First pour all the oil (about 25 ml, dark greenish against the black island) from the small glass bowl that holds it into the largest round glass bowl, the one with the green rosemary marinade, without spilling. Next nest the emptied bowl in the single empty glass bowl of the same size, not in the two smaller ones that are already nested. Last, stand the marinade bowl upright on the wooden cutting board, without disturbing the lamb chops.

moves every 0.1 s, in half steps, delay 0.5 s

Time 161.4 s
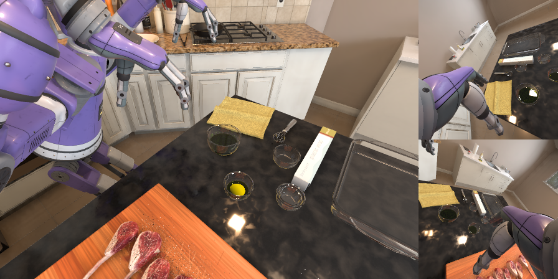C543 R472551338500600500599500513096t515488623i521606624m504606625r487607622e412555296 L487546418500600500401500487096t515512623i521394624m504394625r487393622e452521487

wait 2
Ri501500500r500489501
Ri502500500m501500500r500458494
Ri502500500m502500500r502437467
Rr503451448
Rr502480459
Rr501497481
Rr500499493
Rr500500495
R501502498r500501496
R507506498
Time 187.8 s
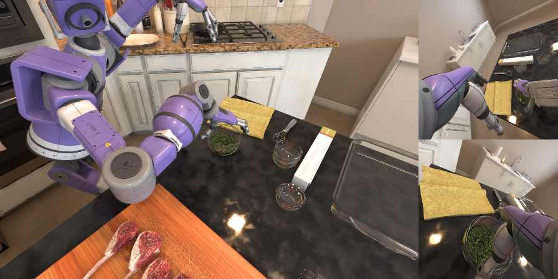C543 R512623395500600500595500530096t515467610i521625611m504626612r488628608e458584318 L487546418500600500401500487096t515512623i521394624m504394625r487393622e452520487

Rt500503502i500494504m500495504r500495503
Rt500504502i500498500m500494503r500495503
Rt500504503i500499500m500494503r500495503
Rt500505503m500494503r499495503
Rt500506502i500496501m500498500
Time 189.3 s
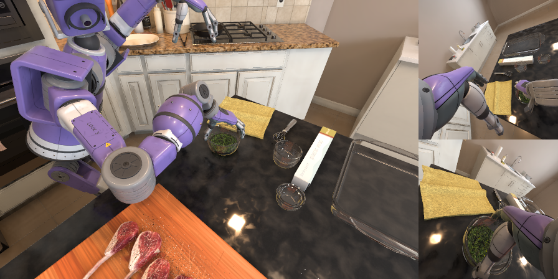C543 R512623395499600500595501530096t516481619i522613619m503611622r487610620e458584318 L487546418500600500401500487096t515512623i521394624m504394625r487393622e452520487

R500444500
R500452500t495540505i498474507m501482503r503492502
R501468498
R500482500
Rt495539504i498473506
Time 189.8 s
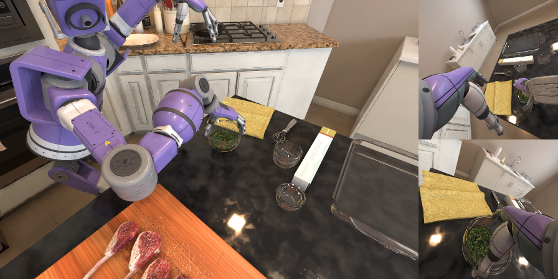C543 R512617395500600500595500530096t517481620i521614619m503612622r487611620e459582319 L487546418500600500401500487096t515512623i521394624m504394625r487393622e452520487

hold
hold
R498498487500502500500e491490489
R494496474500506500500
R488494453500508500500
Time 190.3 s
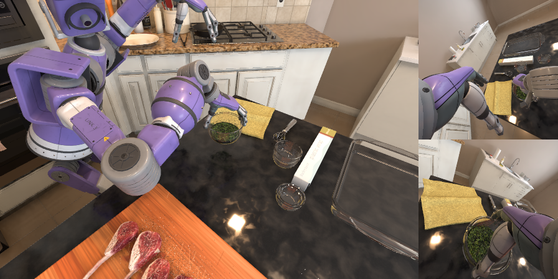C543 R512609395500600500595500530096t516481620i522614619m503612623r487611619e460578319 L487546418500600500401500487096t515512623i521394624m504394625r487393622e452520487

R484496439500510500500t495537504m502481502r504491502
R481494421498512499500
R480494409500514500500
R477494404500516500500
R477496404500516500500i496473506
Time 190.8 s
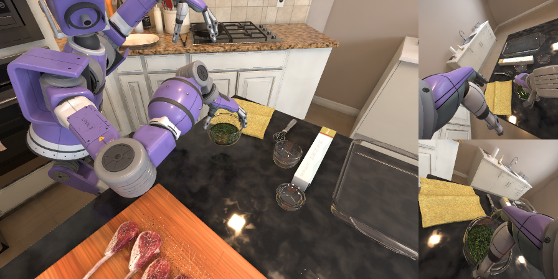C543 R511608392500600500596500527096t515482620i522614619m504612623r487611619e459577317 L487546418500600500401500488096t515512623i521394624m504394625r487393622e452520487

R475496403499516502500
R475496403499516502500t497536504i496472506
R477496404499518502500
R478498405500518500500
R478498405500516500500
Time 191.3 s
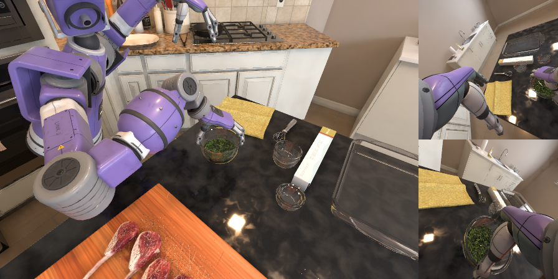C543 R506608370500600500599500515096t514481620i523614619m504612623r488611619e442573305 L487546418500600500401500488096t515512623i521394624m504394625r487393622e452520487

R477498404500516500500e421476491
R475496403498516499500t497535504e424480496
R474498404498516499500
R477500407499516502500
R478502408499516502500
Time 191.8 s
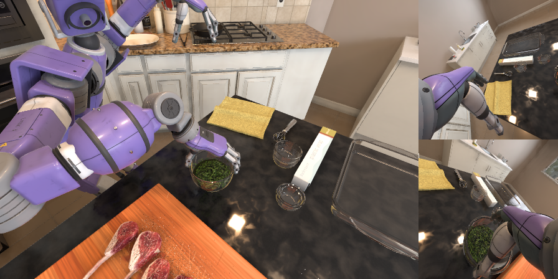C543 R500608344500600500600500500096t514481620i522614619m504612623r488611619e419566296 L487546418500600500401500488096t515512623i521394624m504394625r487393622e452520487

R482506419500514500500t497534504i495472506m501480502
R483510428500512500500
R487512447500508500500e479498503
R492514467498506499500e487504502
R496514480t498533504r504491503
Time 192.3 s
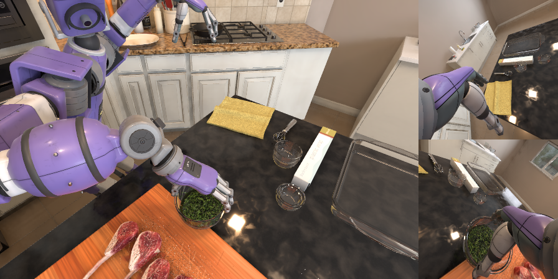C543 R494608319500600500599500486096t514481620i522614619m504612623r488611619e400559295 L487546418500600500401500488096t515512623i521394624m504394625r487393622e452520487

R496514492
R500508497
R500506500i496471506r504489503
hold
hold
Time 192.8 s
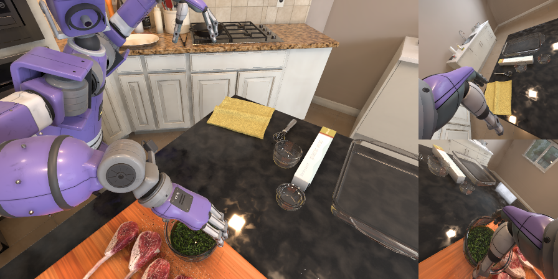C543 R491611305500600500598500478096t515481620i522614619m504612623r488611619e393557296 L487547418500600500401500487096t515512623i521394624m504394625r487393622e452520487

hold
hold
R499502502500500500500
Rt498532505i497472506m501481502r503490503
R500504500t498515504i497487504m501491502r502495502
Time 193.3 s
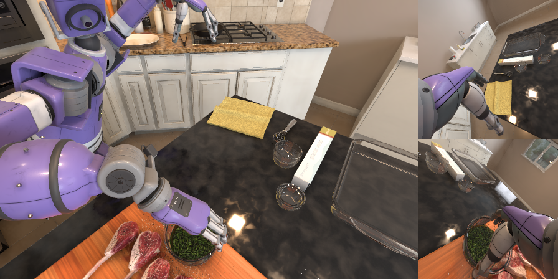C543 R490613304500600499598500478096t516481620i522613619m504612623r488611620e392557296 L487546418500600500401500487096t515512623i521394624m504394625r487393622e452520487

Rt500500499i500500501m501500500r501500500
Rt500499499i500501499m500501499r500501499
Rt500499499i500501499m500502499r500502499
Rt500499499i499501498m500502498r500502499
Rt500498499i499502498m500503498r501503498
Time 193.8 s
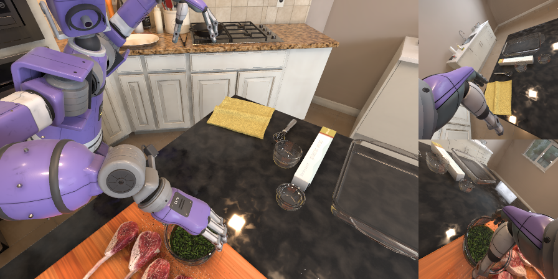C543 R490613304500600500598500478096t516481620i522613619m504612623r488611620e392557296 L487546418500600500401500488096t515512623i521394624m504394625r487393622e452520487

R500500500t500492494i499510492m500509493r501507494
Rt501487490i500513490m500512490r501517485
Rt498489490m500511490r500513490
Rt499494494i500504497m500507494r500509493
Rt499497497m500504497
